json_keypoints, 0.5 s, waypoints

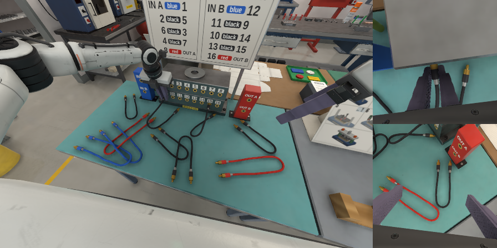R 444 -253 1107, 26 23 -94, 67 -75 0, 128. L 638 221 923, 27 -3 -96, -11 -99 0, 15. Base. Head 10 52. Camera 142 13 1356, 61 11 -79, 17 -98 0
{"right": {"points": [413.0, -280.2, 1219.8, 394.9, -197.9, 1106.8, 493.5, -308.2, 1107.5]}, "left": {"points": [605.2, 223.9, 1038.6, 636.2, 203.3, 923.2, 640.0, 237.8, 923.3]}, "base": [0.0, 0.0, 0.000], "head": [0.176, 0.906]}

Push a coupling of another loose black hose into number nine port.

{"right": {"points": [414.9, -280.2, 1219.0, 396.6, -197.9, 1106.1, 495.2, -308.3, 1106.6]}, "left": {"points": [600.1, 223.5, 1037.9, 633.9, 210.3, 923.1, 635.8, 230.2, 923.1]}, "base": [-0.1, 0.0, 0.000], "head": [0.175, 0.905]}
